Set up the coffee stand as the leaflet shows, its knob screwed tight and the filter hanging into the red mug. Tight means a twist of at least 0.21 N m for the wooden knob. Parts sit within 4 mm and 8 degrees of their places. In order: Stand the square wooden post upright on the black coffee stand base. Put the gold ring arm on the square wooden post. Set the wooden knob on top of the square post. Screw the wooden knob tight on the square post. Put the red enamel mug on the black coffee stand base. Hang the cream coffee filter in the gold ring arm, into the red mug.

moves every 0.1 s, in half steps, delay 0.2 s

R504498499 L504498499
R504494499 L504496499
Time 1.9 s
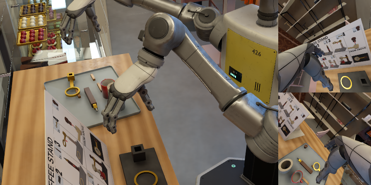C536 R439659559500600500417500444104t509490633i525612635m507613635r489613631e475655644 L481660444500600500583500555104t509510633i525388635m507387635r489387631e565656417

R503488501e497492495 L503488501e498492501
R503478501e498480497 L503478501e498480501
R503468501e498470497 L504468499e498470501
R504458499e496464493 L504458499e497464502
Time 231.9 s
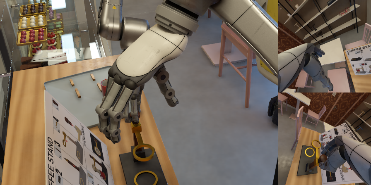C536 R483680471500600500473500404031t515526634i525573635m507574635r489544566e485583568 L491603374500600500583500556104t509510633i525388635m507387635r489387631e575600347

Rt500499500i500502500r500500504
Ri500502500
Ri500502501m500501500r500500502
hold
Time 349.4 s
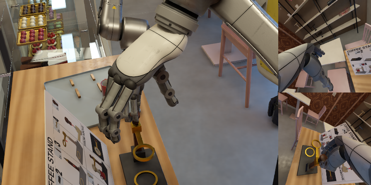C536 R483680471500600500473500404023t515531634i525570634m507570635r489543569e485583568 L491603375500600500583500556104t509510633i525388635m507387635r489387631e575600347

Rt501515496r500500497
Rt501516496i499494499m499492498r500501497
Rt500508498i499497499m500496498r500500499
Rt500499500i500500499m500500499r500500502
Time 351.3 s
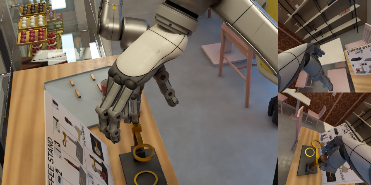C536 R483680471500600500473500404034t515526634i526576635m507576635r489543571e485583568 L491603374500600500583500556104t509510633i525388635m507387635r489387631e575600347

Rt500503500i500496500m500496500
Rt500503500i500496500m500496500
Rt500501500i500501500m500501500
Rt500509498i499498499m500497499r500500499
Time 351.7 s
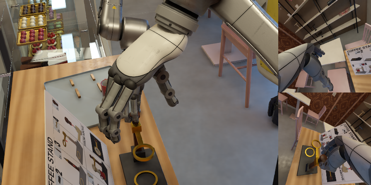C536 R483680471500600500473500404025t515529634i526570635m507571635r489543571e485583568 L491603375500600500583500556104t509510633i525388635m507387635r489387631e575600347

Rt501518495i499493498m500493497r500500497
Rt502522493i499490497m499490496
Rt501521493r500500497
Rt502522493i499489497m500489496r500500497
Rt502521493r500500497
Rt501521493r500500497
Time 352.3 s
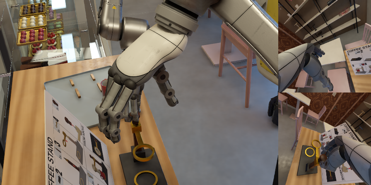C536 R483680471500600500473500404022t516532633i526569635m506570634r489543568e485583568 L491603375500600500583500556104t509510633i525388635m507387635r489387631e575600347

Rt502521493i498490497r500501497
Rt501521494i498491498m499491497r500501497
Rt501511498i499496499m500495499r500500499
Rt500500499i501500500m501500500r500499502
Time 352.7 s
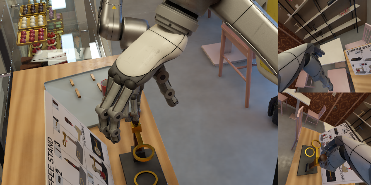C536 R483680471500600500473500404021t516532634i526569635m507569634r489544563e485583568 L491603375500600500583500556104t509510633i525388635m507387635r489387631e575600347

Rt500499500m500501500
Ri500501500
Rt500501500m500501500
Rt500500499i500502500m500501500
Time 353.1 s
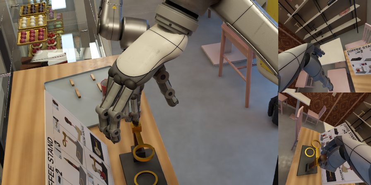C536 R483680471500600500473500404025t515529634i527569635m507571635r489543565e485583568 L491603374500600500583500556104t509510633i525388635m507387635r489387631e575600347

Rt500497500i500504500m500505500
Rt499496500
Rm500503500
Ri500502500m500501500r500500503
Ri499502500r500500504
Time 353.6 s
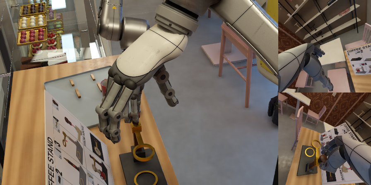C536 R483680471500600500473500404033t514526634i526574635m507576635r489543565e485583568 L491603374500600500583500556104t509510633i525388635m507387635r489387631e575600347

Rm500501500r500500505
Ri499501500
Ri500501500r500500502
Rt500503500i500498500m500497500r500500501
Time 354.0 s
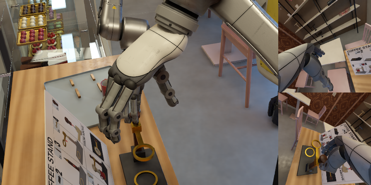C536 R483680471500600500473500404035t514525634i525576635m507576635r489543570e485583568 L491603375500600500583500556104t509510633i525388635m507387635r489387631e575600347

Rt501504500i500496500m500496500r500500501
Rt501504500m500496500
Rt501503500i500496500m500496500
Rt500503500i500496500m500496500
Rt500501500i500501500m499500500
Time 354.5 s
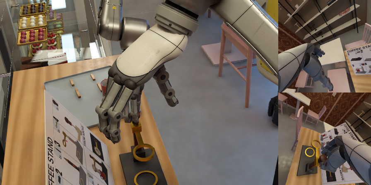C536 R483680471500600500473500404028t515528634i525572635m507572635r489543571e485583568 L491603375500600500583500556104t509510633i525388635m507387635r489387631e575600347

Rt501509498i499497499m500497498r500500498
Rt501518495i499493498m500493497r500500497
Rt502522493i499490497m500490496r500500497
Rt502521493r500500497
Rt502522493i499490497m499489496r500500497
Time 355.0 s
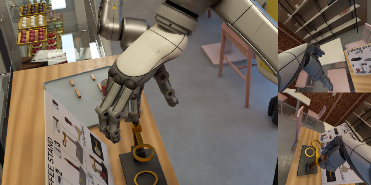C536 R483680471500600500473500404022t515532634i525570635m507570634r489543569e485583568 L491603375500600500583500556104t509510633i525388635m507387635r489387631e575600347

Rt502522493r500500497
Rt502521493r500500497
Rt502522493m500490497r500501497
Rt502521493r500501497
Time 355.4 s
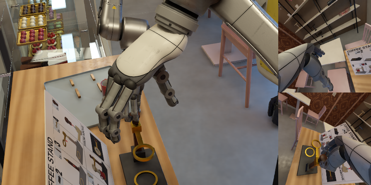C536 R483680471500600500473500404021t515532634i526569634m506569634r489543565e485583568 L491603375500600500583500556104t509510633i525388635m507387635r489387631e575600347

Rt501511497i499495499m500495498r500500499
Rt500501500i499500500m500500499r500499502
Rt500499500i500501500
Rm500501500
Rt500500499i500501500
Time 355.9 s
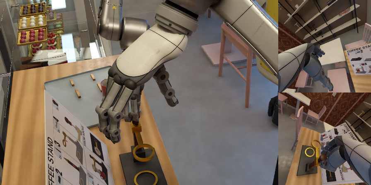C536 R483680471500600500473500404024t515530634i525570635m507570634r489543564e485583568 L491603375500600500583500556104t509510633i525388635m507387635r489387631e575600347

Rt500500499i500501500m500501500
Rt500497500i500504500m500504500
Rt499497500m500504500
Ri500502500
Ri500502500m500502500r500500503
Rr500500504
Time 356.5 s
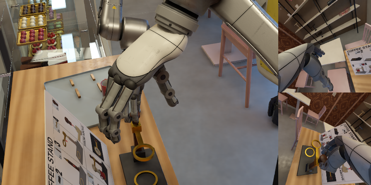C536 R483680471500600500473500404032t515526633i526574635m507574634r489543565e485583568 L491603374500600500583500556104t509510633i525388635m507387635r489387631e575600347

Rt500499501i500502501m500501501r500500505
Rm500501501
Rr500500502
Rt500503500i500497500m500497500r500500501
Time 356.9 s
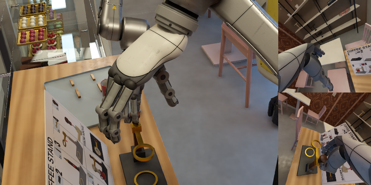C536 R483680471500600500473500404035t514525634i526576635m507576635r489543569e485583568 L491603374500600500583500556104t509510633i525388635m507387635r489387631e575600347

Rt501506500i500494500m500495500
Ri500494500m500495500
Rt501505500i500495500m500495500
Rt500503499i500499499m500499499
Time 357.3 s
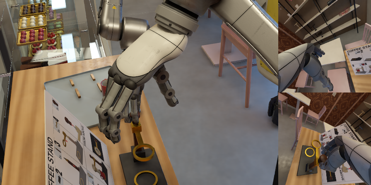C536 R483680471500600500473500404027t515529634i526571636m507572635r489543571e485583568 L491603375500600500583500556104t509510633i525388635m507387635r489387631e575600347

Rt501510497i499496498m500497498r500501498
Rt501517495i499493498m500494497r500500497
Rt502520494i498491498m500492497r500500497
Rt502521493i498490497m500491497r500500497
Rt502522493i498489497m500490497r500500497
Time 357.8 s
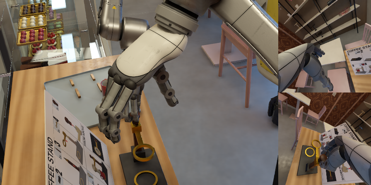C536 R483680471500600500473500404022t515532634i526569635m507570634r489543568e485583568 L491603375500600500583500556104t509510633i525388635m507387635r489387631e575600347

Rt502521494r500500497
Rt501521494r500501497
Rt501519494i499491497m499492497r500501497
Rt501510498i499495499m500496499r500500499
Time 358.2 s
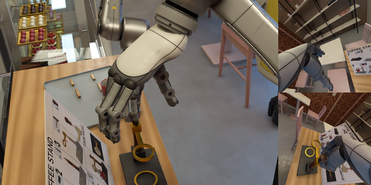C536 R483680471500600500473500404022t515532634i525569635m507569635r489543565e485583568 L491603375500600500583500556104t509510633i525388635m507387635r489387631e575600347

Rt500500499i499500500m501500500r500499502
Rt500499500i500501500m500501500
hold
Rt500501500i500501500m500501500
Rt500500499i500502500m500501500
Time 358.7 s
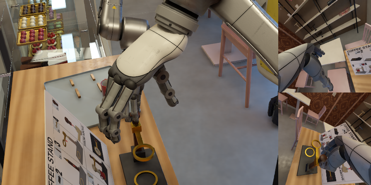C536 R483680471500600500473500404026t515529634i526570635m507571635r489543565e485583568 L491603374500600500583500556104t509510633i525388635m507387635r489387631e575600347

Rt499496500i500505500m500505500
Rt499495500i500505500m500506500r500500503
Ri500504500m500504500r500500504
Rt500499500i500502500r500500504
Rr500500503
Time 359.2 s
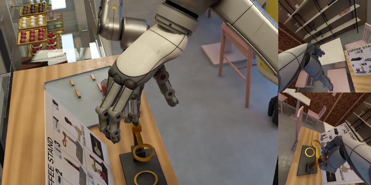C536 R483680471500600500473500404035t514525634i525575635m507577635r489543568e485583568 L491603374500600500583500556104t509510633i525388635m507387635r489387631e575600347

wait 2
Rr500500501
Rt500503500i500497500m500497500
Rt501504500i500495500m500495500
Rt501504500
Rt501504500i500495500m500495500
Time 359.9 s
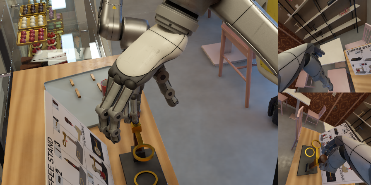C536 R483680471500600500473500404033t515526634i526575635m507575635r489543571e485583568 L491603374500600500583500556104t509510633i525388635m507387635r489387631e575600347

hold
Ri500499500m500499500
Rt501511497i499495498m500495498r500501498
Rt502520494i499491497m499491496r500500497
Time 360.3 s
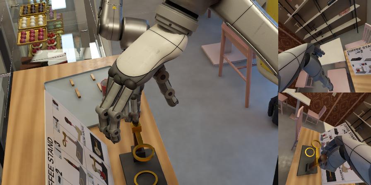C536 R483680471500600500473500404023t515530634i525569635m507570635r489544570e485583568 L491603375500600500583500556104t509510633i525388635m507387635r489387631e575600347

Rt502522493i499490497m499490496r500500497
Rt502522493i499489497m499489496r500500497
Rt502522493i498489497r500500497
Rt502521493m500490496r500500497
Rt501520494i498491497m500491497r500500497
Rt501510498i499495499m500495499r500500499
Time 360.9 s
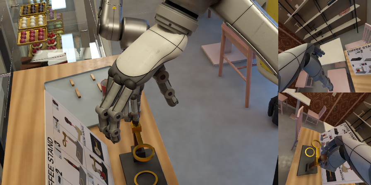C536 R483680471500600500473500404021t515531634i526568635m506569635r489544566e485583568 L491603375500600500583500556104t509510633i525388635m507387635r489387631e575600347

Rt500501500i501500500m499500500r500500502
Rt500499500m500501500
Ri500501500
Rm500501500
Rt500500499i500502500m500501500
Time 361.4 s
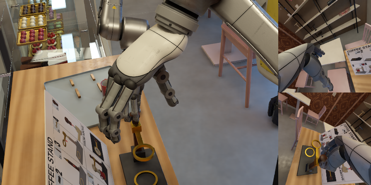C536 R483680471500600500473500404025t515529634i526570635m506570635r489544567e485583568 L491603374500600500583500556104t509510633i525388635m507387635r489387631e575600347

Rt499496500i500505500m500506500
Rt499495500i500506500r500500502
Rm501504500r500500503
Rt500499500r500500503
Rm501501500r500500502
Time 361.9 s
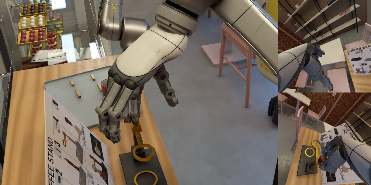C536 R483680471500600500473500404035t514525634i526575635m506576635r489544569e485583568 L491603374500600500583500556104t509510633i525388635m507387635r489387631e575600347

hold
Rr500500501
hold
Rt500503500i500497500m500496500
Rt501504500i500495500m500495500
Rm500495500
Rt500503500i500495500m500495500
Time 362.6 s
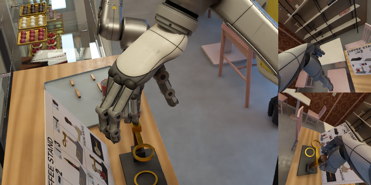C536 R483680471500600500473500404033t515526634i526575635m507575635r489544571e485583568 L491603374500600500583500556104t509510633i525388635m507387635r489387631e575600347

Rt500503500
hold
Rt500505499i499498499m500497499r500500499
Rt501511497i499495498m499494497r500500497
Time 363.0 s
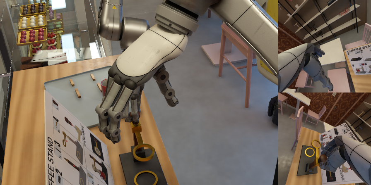C536 R483680471500600500473500404025t515529634i526569635m507570636r489544571e485583568 L491603374500600500583500556104t509510633i525388635m507387635r489387631e575600347

Rt501516496i499493498m499492497
Rt501515496i499493498r500500497
Rt501516496i499492498m500492497r500500497
Rt500508498i499496499m500496499r500500499
Rt500499500i500501500m500501500r500500502
Rr500500502
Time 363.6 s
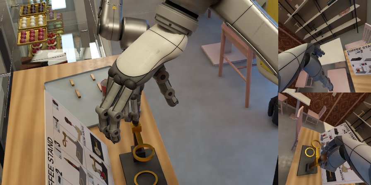C536 R483680471500600500473500404022t515531634i526568635m506569635r489544567e485583568 L491603375500600500583500556104t509510633i525388635m507387635r489387631e575600347

Rt500499500i500501500m500501500
Ri500501500m500501500
Rt500499500i500502500m500502500
Rt499496500i500504500m500504500
hold
Ri500503500m500503500r500500501
Rt500499500i500503500m500502500r500500502
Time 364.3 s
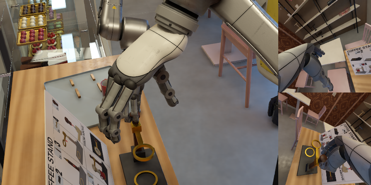C536 R483680471500600500473500404030t515527634i526573635m506573635r489544568e485583568 L491603374500600500583500556104t509510633i525388635m507387635r489387631e575600347

hold
Rm500501500r500500502
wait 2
Rt501503500i500497500m500496500
Rt501504500i500496500m500495500
Rt501504500m500495500
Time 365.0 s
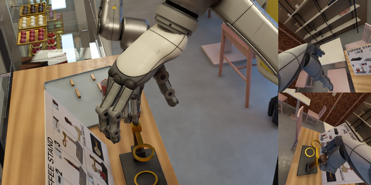C536 R483680471500600500473500404035t514525634i526576635m506576635r489544571e485583568 L491603374500600500583500556104t509510633i525388635m507387635r489387631e575600347

Rt501504500i500496500m500496500
Ri500496500
Rt500499500i499501500m500499500
Rt500507498i499498499m500496498r500500499
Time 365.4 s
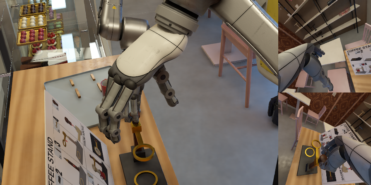C536 R483680471500600500473500404026t515529634i526571635m506571636r489544571e485583568 L491603375500600500583500556104t509510633i525388635m507387635r489387631e575600347

Rt501515496i499495498m500493497r500500497
Rt501516496i499493499m500492497
Rt501515496r500500497
Rt501515496i499494499m500492497r500500497
Rt501516496i499493498m500491497r500500497
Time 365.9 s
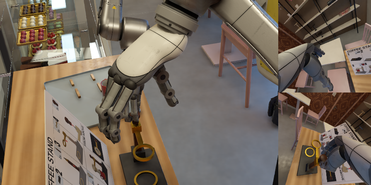C536 R483680471500600500473500404022t515531633i525569635m506569635r489544568e485583568 L491603375500600500583500556104t509510633i525388635m507387635r489387631e575600347

Rt501515496r500500497
Rt501515496i499494498m500492497r500501497
Rt501514496r500501497
Rt500507499i500497500m500496499r500500499
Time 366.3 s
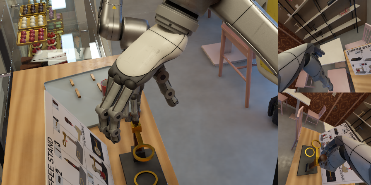C536 R483680471500600500473500404022t515531634i525569635m507569635r489544565e485583568 L491603374500600500583500556104t509510633i525388635m507387635r489387631e575600347

Rt500501500i500500501m499500500r500499502
Rt500499500i500501500m500501500
hold
Rt500500499i500501499m500501499
Rt500499500i500502500m500501500
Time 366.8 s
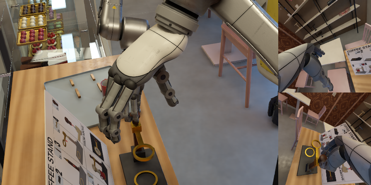C536 R483680471500600500473500404025t515529634i525570635m506570635r489544565e485583568 L491603374500600500583500556104t509510633i525388635m507387635r489387631e575600347

Rt499496500i500505500m500505500
Rt499495500m500506500r500500503
Rt499497500i500504500r500500505
Rm500502500
Rr500500503
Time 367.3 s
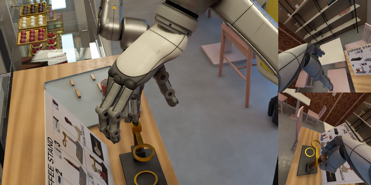C536 R483680471500600500473500404035t514525634i525575635m507576635r489543567e485583568 L491603374500600500583500556104t509510633i525388635m507387635r489387631e575600347

hold
Rr500500501
hold
Rt500503500i500498500m500497500
Rt501504500i500496500m500496500
Rt501504500m500496500
Rt501503500i500496500m500495500
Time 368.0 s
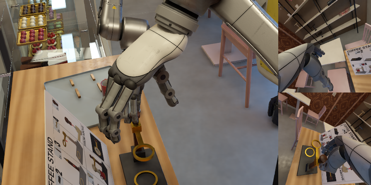C536 R483680471500600500473500404034t515526634i525575635m507575635r489543571e485583568 L491603374500600500583500556104t509510633i525388635m507387635r489387631e575600347

Rt500503500i500496500m500496500
Rt500503500
Rt500503499i500500499
Rt501511497i499496499m500495498r500500498
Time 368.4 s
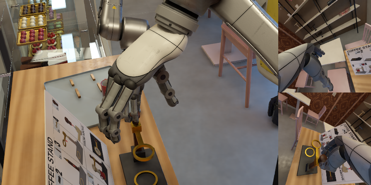C536 R483680471500600500473500404025t515529634i525570635m507570635r489543571e485583568 L491603375500600500583500556104t509510633i525388635m507387635r489387631e575600347

Rt501519495i499493498m500492497r500500497
Rt501520494i499492498m500491496r500500497
Rt502520494i499490497m500489496r500500497
Rt501520494r500500497
Rt501521494r500500497
Rt501521494m499489496r500501497
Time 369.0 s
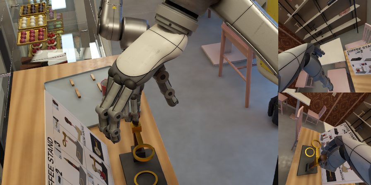C536 R483680471500600500473500404022t515531634i526569635m507569635r489544567e485583568 L491603375500600500583500556104t509510633i525388635m507387635r489387631e575600347

Rt501520494r500501497
Rt501510497i499495499m500495498r500500499
Rt500500499i500499500m501500500r500499502
Rt500499500i500501500m501501500
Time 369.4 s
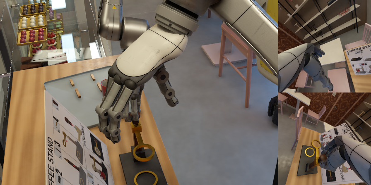C536 R483680471500600500473500404022t515531634i526569635m507569635r489544563e485583568 L491603375500600500583500556104t509510633i525388635m507387635r489387631e575600347

Rm500501500
Rt500501500i500501500m500501500
Rt500500499i500502500m500501500
Rt499496500i500505500m500505500
Rt499495500i500505500m500507499r500500503
Rm500505500r500500504
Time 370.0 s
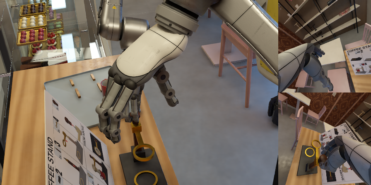C536 R483680471500600500473500404027t515529633i526571635m507571635r489543565e485583568 L491603375500600500583500556104t509510633i525388635m507387635r489387631e575600347

Rt500499500i500502500r500500504
Rr500500503
hold
hold
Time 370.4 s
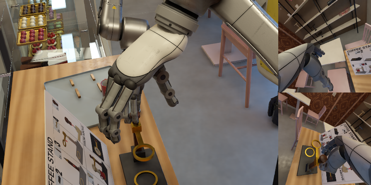C536 R483680471500600500473500404036t514525634i526576635m507577635r489543571e485583568 L491603374500600500583500556104t509510633i525388635m507387635r489387631e575600347

hold
Rt500502501i500498501m500496500
Rt501504501i500497501m500495500
Ri500496500m500495500
Rt501505500i500494500m500495500
Rt500504499i500497499m499498499
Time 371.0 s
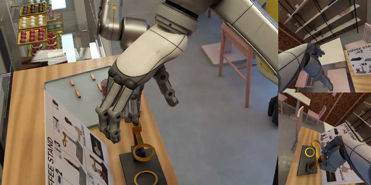C536 R483680471500600500473500404029t515528635i526573636m507573635r489543571e485583568 L491603374500600500583500556104t509510633i525388635m507387635r489387631e575600347

Rt501511497i499495499m499496498r500500498
Rt502519494i499492497m499492496r500500497
Rt502523493i498489497m500490497r500500497
Rt502522493m500490497r500500497
Rt502522493i498489497r500500497
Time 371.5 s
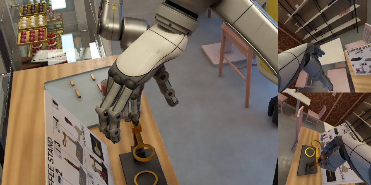C536 R483680471500600500473500404022t515532634i526569635m506570634r489543569e485583568 L491603375500600500583500556104t509510633i525388635m507387635r489387631e575600347

Rt501522493r500500497
Rt501520494i499491497m500492497r500501497
Rt501519494r500501497
Rt500510498i499496499m500496499r500500499
